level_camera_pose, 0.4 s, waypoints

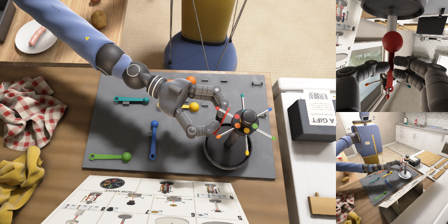R 109 550 200, 85 2 -52, 52 1 85, 6, tips 0 -17 159, 15 11 160, -15 12 160. Base. Camera 1555, -5 92 38, 100 5 0
R527638300585502448552501585006t500500500i500500500m500500500 B500500500

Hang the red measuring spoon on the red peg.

R530638303565502424576502565000t500504498i500497498m500497498
